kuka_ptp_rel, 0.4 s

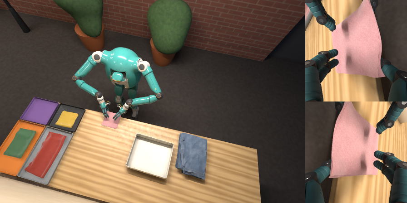R joints 49 47 -64 113 -151 47 -118, 468 -33 829, 52 50 -69, 72 17 67, 75, tips 0 -47 146, 12 45 146, -12 45 146. L joints 49 52 -65 114 -147 43 -119, 470 65 828, 51 -50 -70, -73 17 -66, 75, tips 0 47 145, 12 -45 147, -12 -45 146. Torso joints 486. Base. Camera 1098 512 2483, -48 -6 -87, -23 97 5

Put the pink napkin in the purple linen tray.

R: PTP_REL {A1 -1.08, A2 0.18, A3 -0.01, A4 1.08, A5 -1.29, A6 0.36, A7 0.55}
R: GRIP(48.2)
R: SET_thumb({thumb_x 0.0, thumb_y 14.1, thumb_z 0.0})
R: SET_index({index_x 0.0, index_y -14.8, index_z 0.0})
R: SET_middle({middle_x 0.0, middle_y -15.1, middle_z 0.0})
L: PTP_REL {A1 -1.11, A2 0.28, A3 0.11, A4 0.96, A5 -1.22, A6 0.17, A7 0.49}
L: GRIP(48.8)
L: SET_thumb({thumb_x 0.0, thumb_y -13.9, thumb_z 0.0})
L: SET_index({index_x 0.0, index_y 14.3, index_z 0.1})
L: SET_middle({middle_x 0.0, middle_y 13.9, middle_z 0.0})
